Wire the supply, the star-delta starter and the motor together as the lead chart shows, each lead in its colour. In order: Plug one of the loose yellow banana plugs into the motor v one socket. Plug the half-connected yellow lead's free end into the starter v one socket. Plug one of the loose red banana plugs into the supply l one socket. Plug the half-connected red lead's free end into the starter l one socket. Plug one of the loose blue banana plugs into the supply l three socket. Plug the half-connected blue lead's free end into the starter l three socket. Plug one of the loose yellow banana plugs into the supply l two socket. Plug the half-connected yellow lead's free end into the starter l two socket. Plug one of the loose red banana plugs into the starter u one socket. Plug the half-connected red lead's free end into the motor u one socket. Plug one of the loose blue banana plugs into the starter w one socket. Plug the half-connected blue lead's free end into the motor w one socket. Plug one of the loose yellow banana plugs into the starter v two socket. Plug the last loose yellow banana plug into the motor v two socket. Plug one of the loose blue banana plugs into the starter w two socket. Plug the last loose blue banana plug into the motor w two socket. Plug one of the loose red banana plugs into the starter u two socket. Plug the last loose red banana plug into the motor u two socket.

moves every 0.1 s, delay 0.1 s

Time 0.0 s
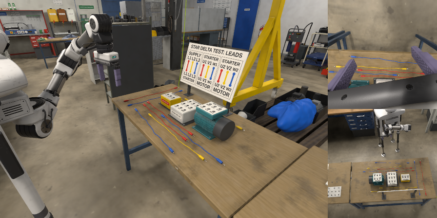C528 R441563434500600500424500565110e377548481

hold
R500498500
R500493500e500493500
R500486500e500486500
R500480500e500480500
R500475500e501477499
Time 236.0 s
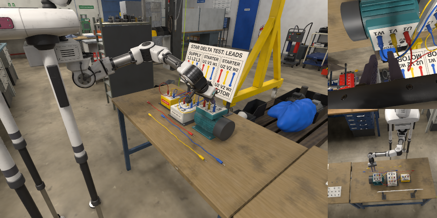C528 R557591449550574544435499576021e478539498

R477479495501507511500e493486505
R476491503502511515500e492491512
R474502511502514519500e492497518
R471510519503516523500e490502524
R468515526503518525500e489505527
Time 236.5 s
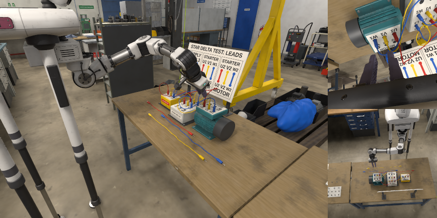C528 R544585450539583539451483586021e474535505

R464518530503519526500e487507530
R461521532503519526529e486508530
R459524534503518526500e485510530
R457526535503518526500e485512529
R457529536503518526500e485513527
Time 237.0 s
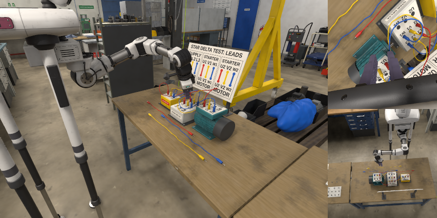C528 R526595465512593536493465593028e467539520

R456531537503519526500e483501522
R454531540503519526500e481498521
R453529542504519526500e481503522
R453528542503519526500e483500517
R455527541503518526500e485494512
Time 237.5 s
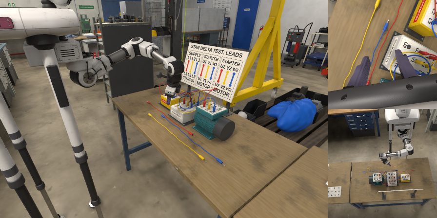C528 R503610485484589542540467586050e458541532

R456526540503518526500e487499512
R457527538504518525500e490508512
R462527535503518524500e495501505
R468527530503516521500e500499500
R476527525502512517500e503504499
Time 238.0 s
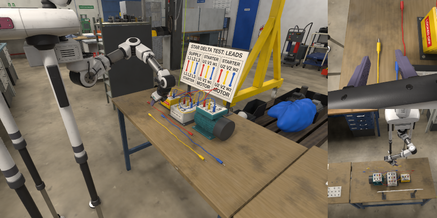C528 R482624504463575555575489566050e453540535

R483527519502509512500e504513501
R490524512501506507500
R495519505501503504500
R499514501
R500509500
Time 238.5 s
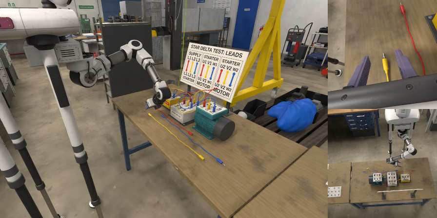C528 R475635511458567562583500556050e456547536

hold
R500501500
hold
hold
R500502500499500500473
R499505499
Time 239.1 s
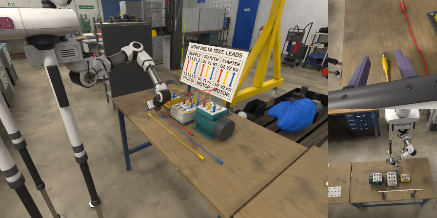C528 R476637511458567562583500556050e456548536

R499510499
R499515499
R500518500
R500518500
R500516499
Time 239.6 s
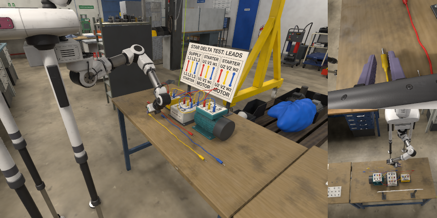C528 R475644511458567561583500556023e457553536

R500513499
R501509499
R500505500
R500502500
R500501501500501500500
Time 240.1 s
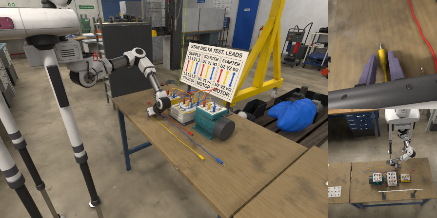C528 R475648511458567561583500556023e458556535

R500501501500501500477e500497500
Re500497500
hold
hold
hold
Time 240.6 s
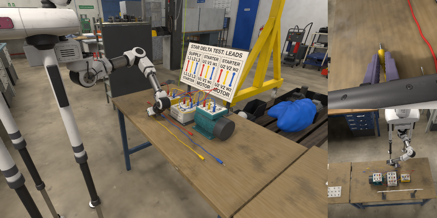C528 R475648511459567562583500555011e459556535

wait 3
R500499500
R500496500
R499488500
R499481499
R500475499499498498500
R503473499499497496500e489477505
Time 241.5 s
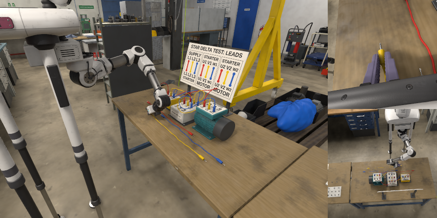C528 R475643511459567562583500555011e457551536

R507472498498494492500e487476505
R512473496497492488500e484478507
R516477494495488483500e480482510
R519481493494485479500e478484511
R522484492493483475500e477487511
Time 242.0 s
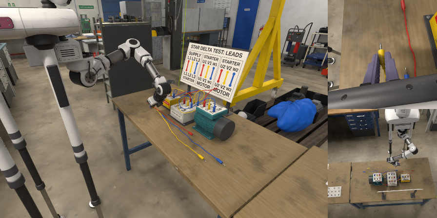C528 R480630509466579552573487567011e448541540

R523486491493483474500e476489512
R523487490493482474500e476495513
R522487489493482474500e476509517
R523487490493482473500e476514518
R523486492493483473500
